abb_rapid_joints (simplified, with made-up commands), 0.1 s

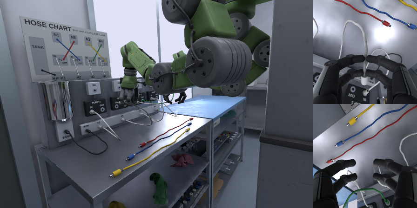R joints -2 -48 81 91 120 147 62, 404 -188 997, 21 0 -98, 48 87 10, 36, tips 18 -26 131, 18 26 131, -18 26 131, -18 -26 131. L joints -19 -25 92 52 52 -142 7, 487 76 1023, 17 0 -99, -41 91 -7, 1, tips 19 9 130, 18 -8 130, -18 -9 130, -18 9 130. Torso joints 750. Base. Camera -105 571 1163, 63 -75 -18, -77 -64 -5
T_ROB_R: MoveAbsJ [-2.0,-47.6,80.6,91.2,120.2,146.9,61.7], v10, fine, tool0;
T_ROB_R: g_MoveTo 36.3;
T_ROB_R: Set_thumb [18.4,-26.1,130.7];
T_ROB_R: Set_index [18.4,26.1,130.7];
T_ROB_R: Set_middle [-18.4,26.1,130.8];
T_ROB_R: Set_ring [-18.4,-25.8,130.7];
T_ROB_L: MoveAbsJ [-18.5,-24.7,92.5,51.6,52.1,-142.1,7.2], v10, fine, tool0;
T_ROB_L: g_MoveTo 1.2;
T_ROB_L: Set_thumb [18.5,9.4,130.2];
T_ROB_L: Set_index [18.4,-7.8,130.2];
T_ROB_L: Set_middle [-18.4,-9.5,130.2];
T_ROB_L: Set_ring [-18.4,9.5,130.0];
Set_torso [749.7];
Set_base [0.0,0.0,0.0];

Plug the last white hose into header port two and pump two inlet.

T_ROB_R: MoveAbsJ [-1.9,-47.5,80.6,91.1,120.3,146.9,61.7], v10, fine, tool0;
T_ROB_R: Set_thumb [18.4,-25.4,130.7];
T_ROB_R: Set_index [18.4,26.2,130.7];
T_ROB_R: Set_middle [-18.4,26.4,130.7];
T_ROB_R: Set_ring [-18.4,-25.9,130.6];
T_ROB_L: MoveAbsJ [-20.9,-10.7,89.3,38.5,57.8,-146.4,0.3], v600, fine, tool0;
T_ROB_L: g_MoveTo 0.5;
T_ROB_L: Set_thumb [18.5,4.1,126.6];
T_ROB_L: Set_index [18.4,1.6,124.8];
T_ROB_L: Set_middle [-18.4,-0.6,125.4];
T_ROB_L: Set_ring [-18.4,0.9,125.5];
Set_base [-0.1,0.0,0.0];
